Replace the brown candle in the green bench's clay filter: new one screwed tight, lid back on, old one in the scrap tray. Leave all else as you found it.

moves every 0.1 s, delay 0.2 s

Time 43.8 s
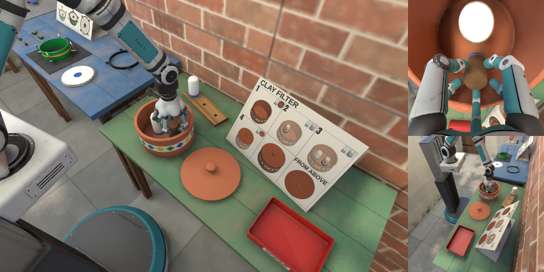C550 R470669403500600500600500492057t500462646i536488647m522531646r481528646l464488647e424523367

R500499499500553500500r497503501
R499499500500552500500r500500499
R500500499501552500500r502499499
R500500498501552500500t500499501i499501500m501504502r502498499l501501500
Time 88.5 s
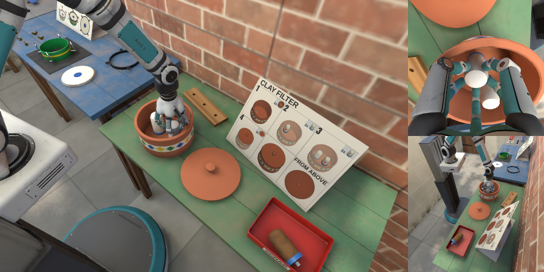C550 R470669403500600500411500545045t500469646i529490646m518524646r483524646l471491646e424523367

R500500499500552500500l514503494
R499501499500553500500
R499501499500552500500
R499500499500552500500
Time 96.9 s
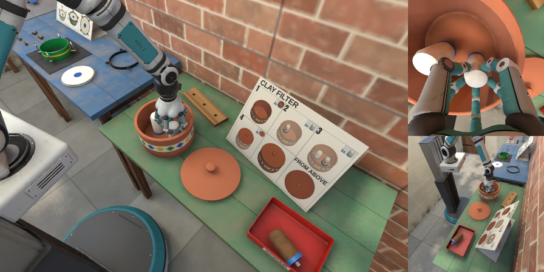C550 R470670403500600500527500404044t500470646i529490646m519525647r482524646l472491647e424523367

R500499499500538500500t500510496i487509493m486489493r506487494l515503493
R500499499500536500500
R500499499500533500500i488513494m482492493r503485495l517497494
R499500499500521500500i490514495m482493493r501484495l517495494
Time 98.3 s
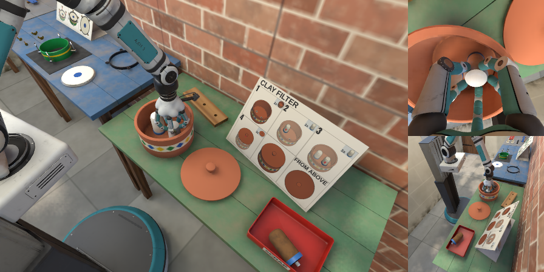C550 R470669403500600500440500420045t500469646i527485645m523521646r488528646l470498646e424523367

Rt500494500i507501500m502508500r493505500l493495500
Rt500493500i509502501m501510500r492504500l492493500
Rt500497500i508503501m500508500r494501500l496493500
R500498499m499503500
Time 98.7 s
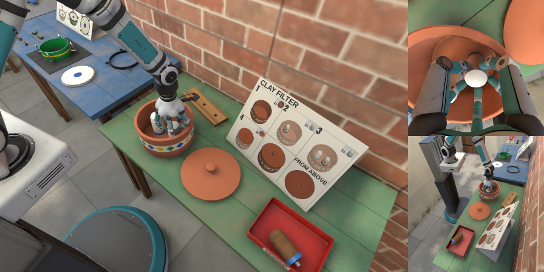C550 R470670403500600500439500421051t500466646i530485645m523524646r485530646l467496646e424523367

R501491499i507502502l501498501
R501481499i504502502r499499501l500499501
R506470494500499500500t500503501i499501501m497498501r501497501l503500501
R511464487500498501500t500503499i494501498m497497499r502496499l504501498
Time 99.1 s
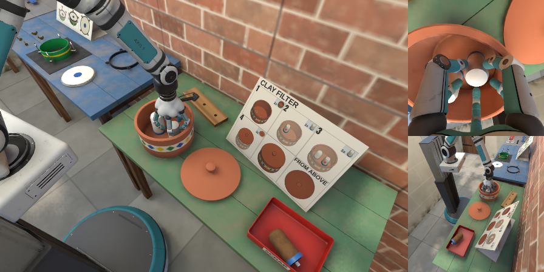C550 R469669403500600500439500421060t500463646i535488646m523530646r479531646l463489646e424522367

R522471476500497501500t500507498i488503496m493492497r506491496l511503496
R531483466500496500500t500501500i499500500m499500500r500499500l501500500
R536495460500494500500t500502500i497501500m498497500r502497500l503501500
R537503458500493500500t500497502i504499502m502503502r497504502l496499502
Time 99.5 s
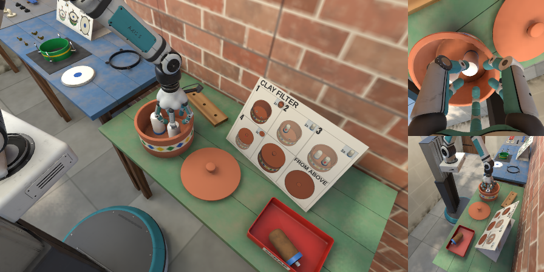C550 R475656398500600500441500419050t500466645i532490645m520527645r481526645l468490645e420516359

R537513459499493500500t500498501r498503501
R536520462499494499500r498503501
R531525468500496499500m501501500
R526527475500497499500
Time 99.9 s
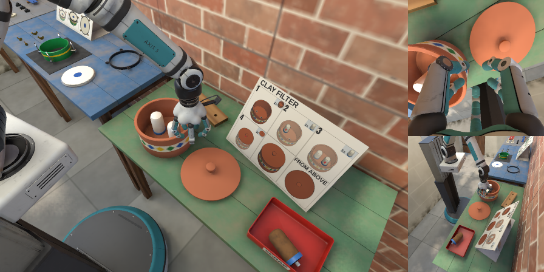C550 R491657380499600500449500414052t500466647i532490646m520527647r480527646l468490646e428519352

R520525480
R515522484500498500500
R510516488500498499500
R507510492
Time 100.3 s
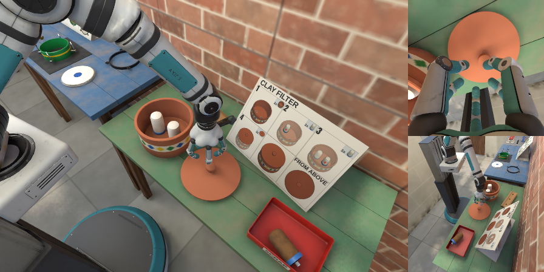C550 R503668368499600500454500411054t500465647i533490647m520528647r479528647l467489646e440528349

R504504496
hold
R498499500500499500500
R498499500
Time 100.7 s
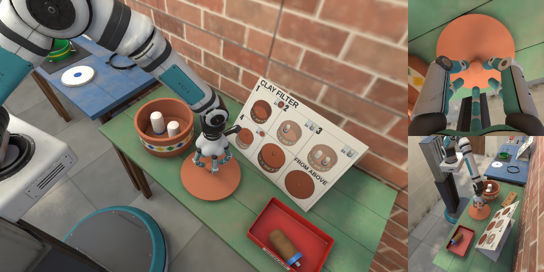C550 R507674364500600500455500411054t500465647i533490647m521528647r479528647l467489646e444532348

R499499500500500500500
R499500499t500502500i499500500m499499500r501499500l501500500
R499506499t500502499i498500499m499498499r502498499l502501499
R500513499t500508498i490503497m494492497r506492497l510503497
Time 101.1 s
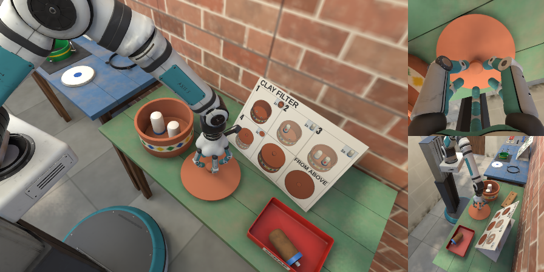C550 R507674364500600500456500410054t500465647i533490647m520528647r479528647l467489646e444533348

R500519500t500501500i498501500m499499500r501499500l502501500
R500521500t500504499i495502499m497496499r503495499l505501499
R499517500t500499501i502499502m501502502r499502502l497499502
R498511500t500503501i499500501m499499501r501499501l501500501
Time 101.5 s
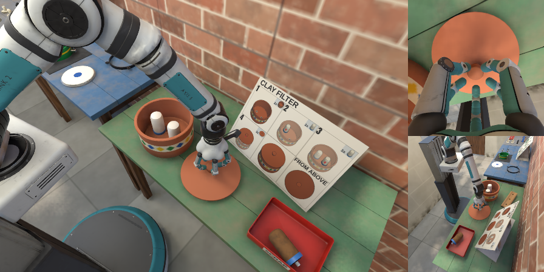C550 R507681364500600500456500410044t500470646i528491645m517524645r483524645l472491645e447536348

R498506500t500503501i497501501m498498501r502498501l502501501
Rt500504500m497496500r503496500l504501500
Rt500505500i495502500m497496500r503496500l504501500
Rt500505500i495502500m497496500r500499500l504501500
